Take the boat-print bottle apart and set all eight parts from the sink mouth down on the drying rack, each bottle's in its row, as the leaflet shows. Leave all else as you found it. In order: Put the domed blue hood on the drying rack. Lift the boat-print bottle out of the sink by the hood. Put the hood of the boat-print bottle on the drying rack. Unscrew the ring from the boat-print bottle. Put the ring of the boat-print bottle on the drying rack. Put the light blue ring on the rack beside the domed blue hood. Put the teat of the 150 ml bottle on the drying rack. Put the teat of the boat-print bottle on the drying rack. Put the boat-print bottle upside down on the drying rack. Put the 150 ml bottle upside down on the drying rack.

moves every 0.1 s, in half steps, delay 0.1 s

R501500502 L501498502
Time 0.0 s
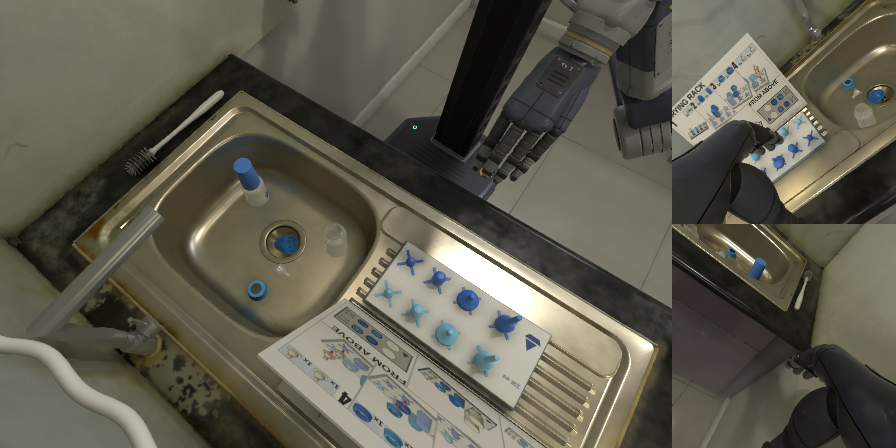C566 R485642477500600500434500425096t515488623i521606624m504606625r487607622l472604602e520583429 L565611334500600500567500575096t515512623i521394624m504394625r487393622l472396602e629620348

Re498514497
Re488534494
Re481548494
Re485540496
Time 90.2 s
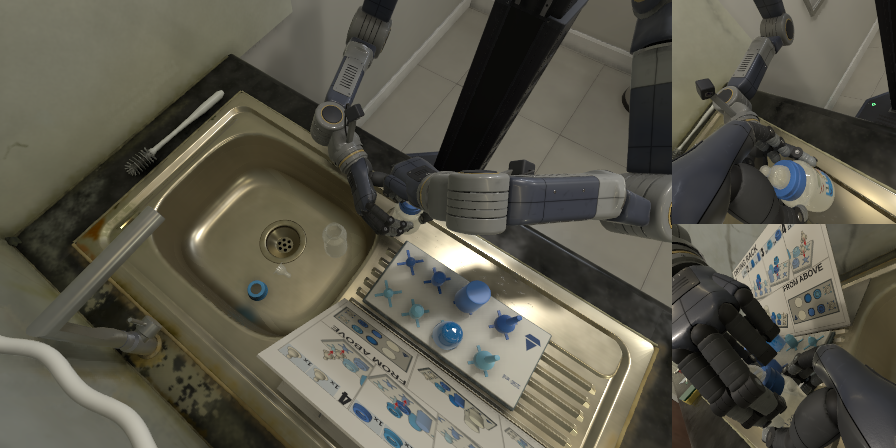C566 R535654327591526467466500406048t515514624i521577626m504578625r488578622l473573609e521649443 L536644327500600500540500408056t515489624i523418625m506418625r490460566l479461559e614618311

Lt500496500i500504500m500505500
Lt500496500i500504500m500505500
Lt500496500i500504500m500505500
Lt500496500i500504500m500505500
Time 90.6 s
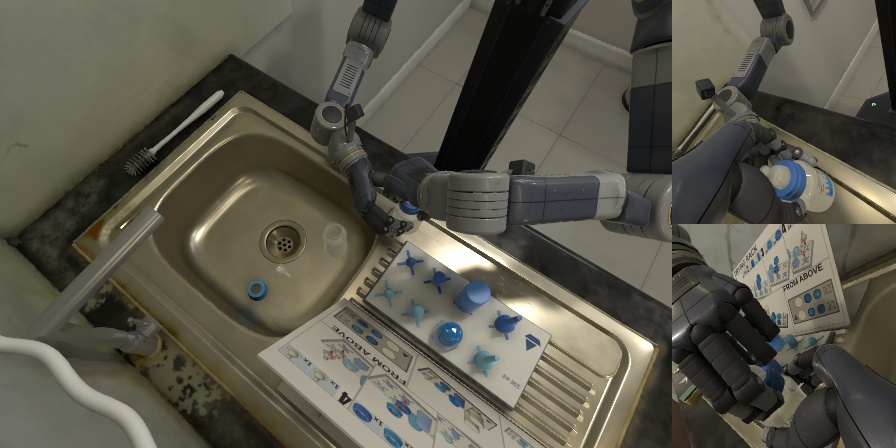C566 R535654327591526467466500406048t515514624i521577626m504578625r488578622l473573609e521649443 L536644327500600500540500408043t515483624i523425625m506425625r490460566l479461559e614618311

Lt499496500m501500500
Lt500493499i500502500m500503499
Lt501478494i499509498m500510496r500500498l500500498
Lt503465488i498516496m499518494r500500497l501500497
Lt504463486i498519495m499519493r500500497
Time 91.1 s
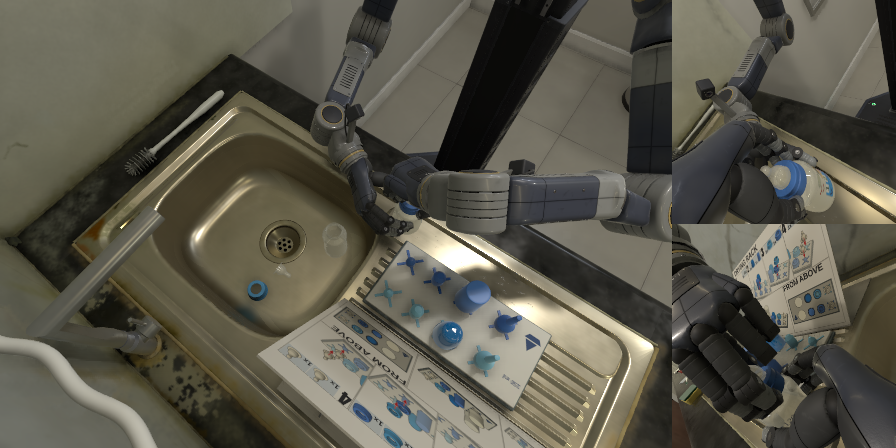C566 R535654327591526467466500406048t515514624i521577626m504578625r488578622l473573609e520649443 L536644327500600500540500408037t515479624i524427625m506427625r490460565l479461559e614618311

Rt503541487 Lt503463486i498520495m499521493r500500497l501499497
Lt502470490i499517496m500518494r500500497
Lt501474492i499514497m500515495r500500497l500500498
Lr500500497l500500498
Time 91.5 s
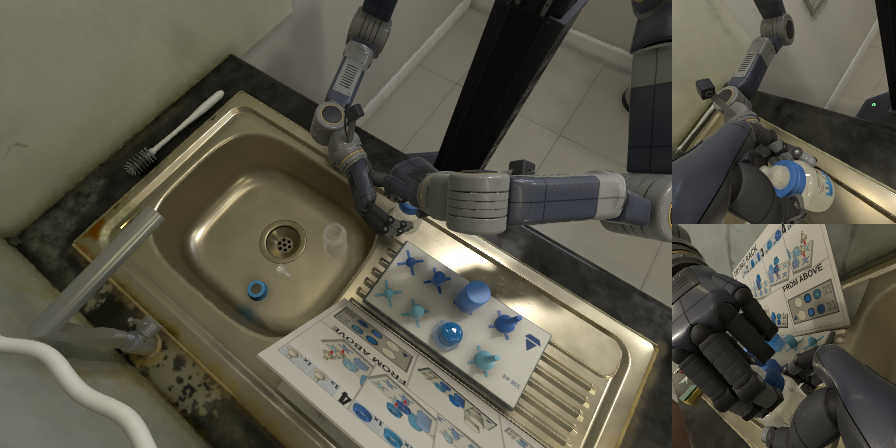C566 R535654327591526467466500406048t515514624i521577626m504578625r488578622l473573609e521649443 L536644327500600500540500408035t516478624i524428625m505428625r490460561l479460555e614618311

Lt502469490i498515496m500516494l500500498
Lt503466488i498517496m500518494r500499497l500499498
Lt503462486i498519495m500520493l500499498
hold
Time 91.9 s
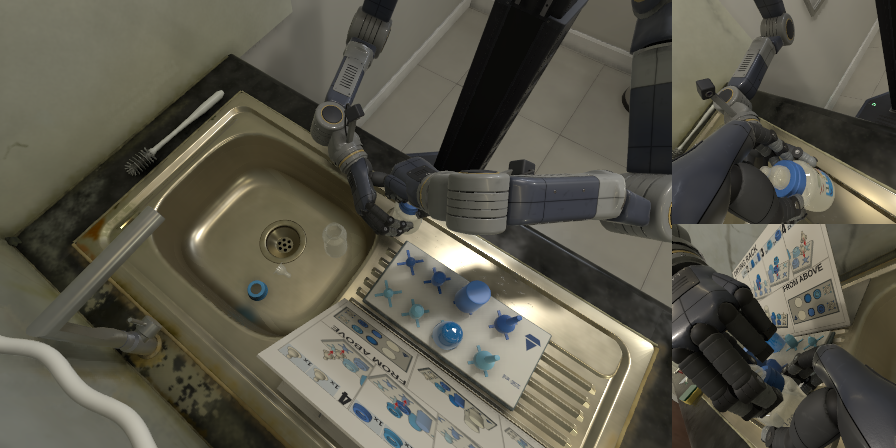C566 R535654327591526467466500406048t515514624i521577626m504578625r488578622l473573609e521649443 L536644327500600500540500408035t516478624i524428625m506428625r490460558l479460553e614618311

Lr500499499l500499499
L501500501
hold
Lt503462485r499498499
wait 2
L501500501500490500500
L501500501500480500500
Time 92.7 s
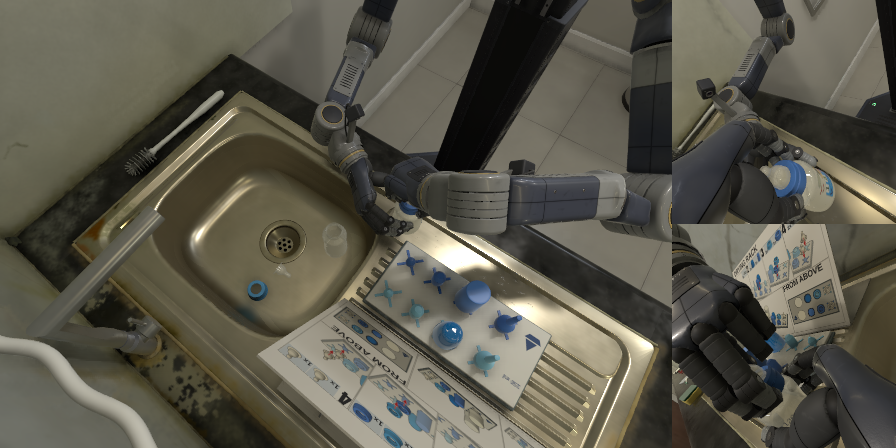C566 R535654327591526467466500406048t515514624i521577625m504578625r488578622l473573609e521649443 L536644327500600500541500409035t516478624i524429625m506428625r490457556l478458551e614618311

L501500501500476500500t503466487i497517495m499519493
L501500501499474501500t505465487i497518495
L500500500497474500500t507463486i497518495m499521492e520508504
L500500500499472499500
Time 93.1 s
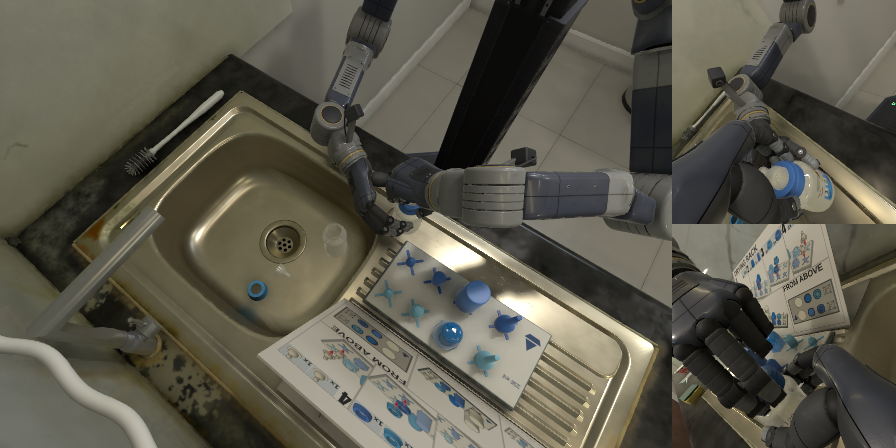C566 R535654327591526467466500406048t515514624i521578626m504578625r488578622l473573609e520649443 L536644328500600500556500417035t511478624i524430625m507427625r490457556l478458551e617621312

L500498500500472500500t511463486
L500500500500472500500
L500500500499472501500t515462486m498522492
Rt502540488m500485495l500498500 L500500500499472501500
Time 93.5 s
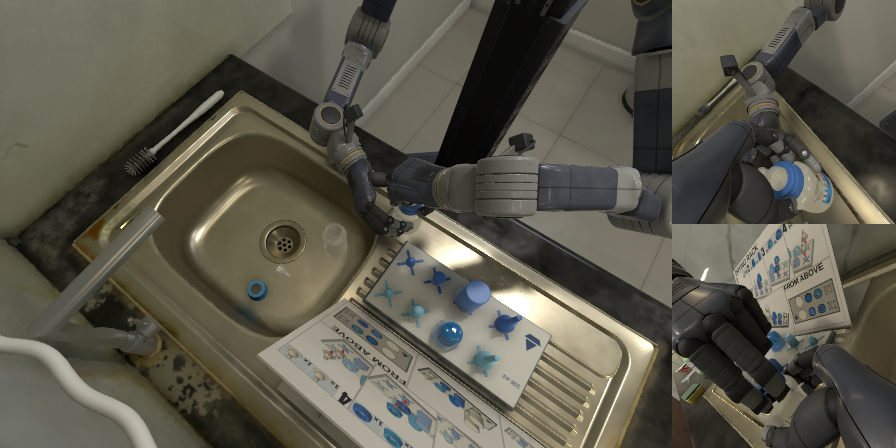C566 R535654327591526468467500406048t515515624i521578626m504578625r488579622l472573609e520649443 L536644328500600501571500429034t508477623i525431625m508426625r490457556l478458551e621623314

L501500499499470499500
Rt501536489m500485495r501493499 L504500499499470499500t514462485
L503500497499472499500
L503500497499472499500e512504505
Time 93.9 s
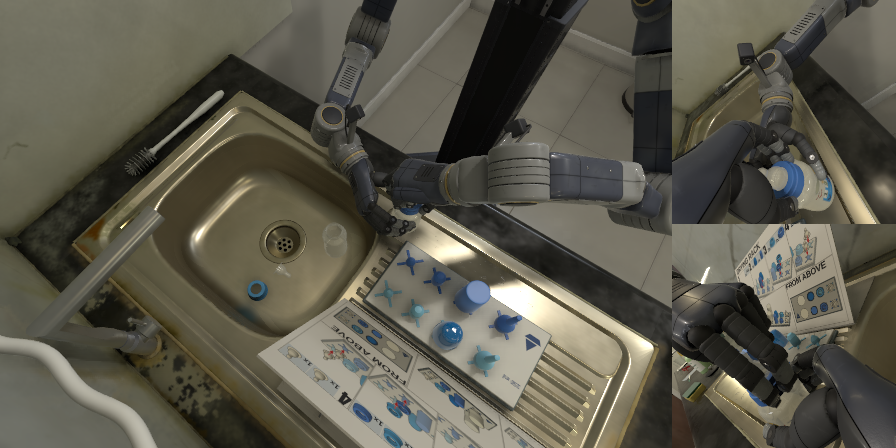C566 R536654327591526469467500405045t515517624i521577626m504577625r488579622l472575609e520649443 L535644328499600501583501445034t509477624i525430625m508426626r490457556l478458551e624626317

L503500497499470499500t517463485i496517495m497523491
L503500497499470499500
Lt519463485m497524491
Ri499482496m501488496r500493499l501494500 L506502498497490497500i497519494
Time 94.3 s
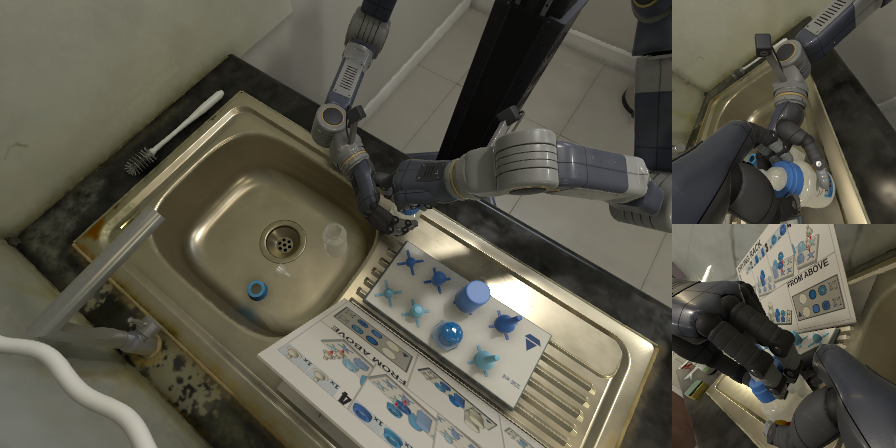C566 R537654327592526470469500405036t515521623i521573625m504573624r488576622l472576609e520649442 L535644328499600501592502460034t515476624i524428625m506426626r490457556l478458551e626628318

Rt501530491i499485496r500493499 Lt511465486i498521494
hold
R501498501500500500500
hold
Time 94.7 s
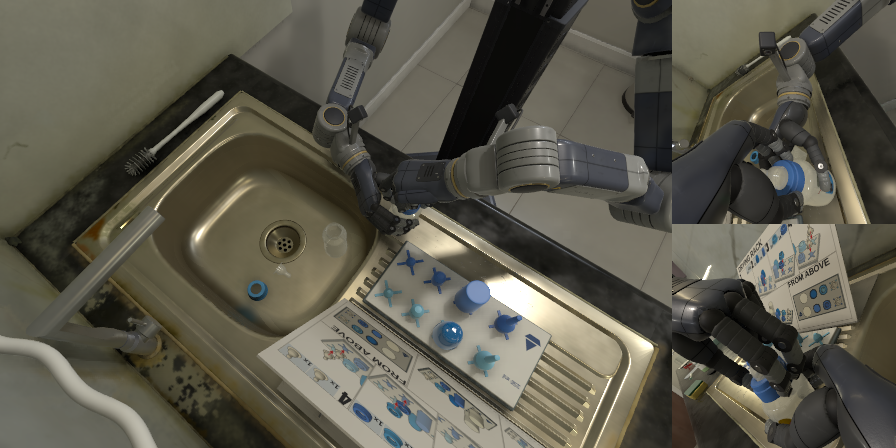C566 R538654327592526470469500405035t515521623i521571625m505572624r488575622l473576609e520649443 L535644328499600501592502462034t517476624i524428625m505426626r490457556l478458551e626628319

Rm500492497r500493499
hold
R501498501500500500500 Lt507465486i497521494m500522491
hold
